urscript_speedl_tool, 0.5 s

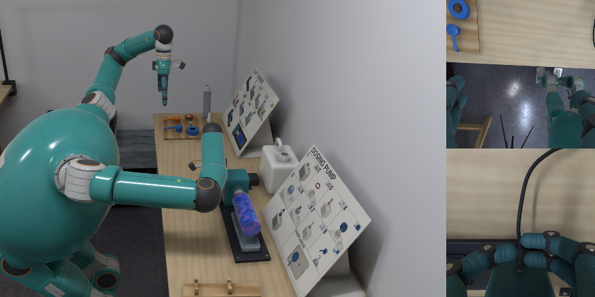R 18 890 1359, 7 100 2, -22 0 98, 4, tips 0 -11 129, 12 8 130, -12 10 131. L -193 665 1693, 0 100 0, 17 0 -99, 126, tips 0 75 145, 12 -74 147, -12 -74 147. Base. Camera 938, 3 46 89, 100 -6 0

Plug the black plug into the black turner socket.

speedl(in_tool([-0.010, -0.001, 0.001, 0.00, 0.01, 0.00]), a=5) # right
rq_move(255) # right
set_thumb([0.000, 0.000, 0.000]) # right
set_index([0.000, 0.000, 0.000]) # right
set_middle([0.000, 0.000, 0.000]) # right
speedl(in_tool([0.000, 0.000, 0.000, 0.00, 0.00, 0.00]), a=5) # left
rq_move(0) # left
set_thumb([0.000, 0.000, 0.000]) # left
set_index([0.000, 0.000, 0.000]) # left
set_middle([0.000, 0.000, 0.000]) # left
set_base([0.000, 0.000, 0.000])
